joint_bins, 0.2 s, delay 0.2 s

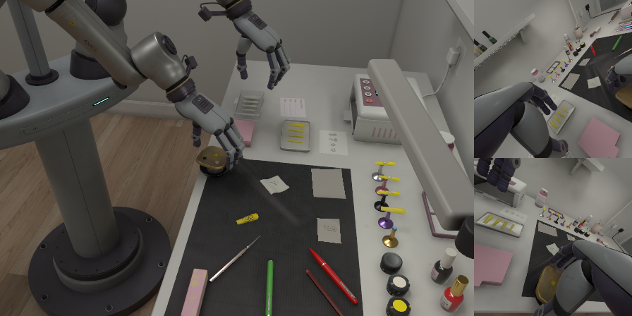R joints -31 56 105 -114 23 122, 550 133 57, -2 8 -100, 97 25 0, 91, tips 17 -2 137, 27 105 138, 5 105 138, -17 106 134. L joints 9 17 130 -114 21 108, 512 310 155, 0 0 -100, -97 -25 0, 60, tips 17 -13 137, 26 -90 138, 6 -90 137, -15 -90 134. Camera 1129 -383 660, -55 55 -63, 71 71 0

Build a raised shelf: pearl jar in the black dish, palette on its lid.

128 128 128 127 128 129 220 128 128 128 128 128 128 128 128 128 128 128 128 128 128 128 128 128 128 146 128 128 128 128 128 128 128 128 128 128 128 128
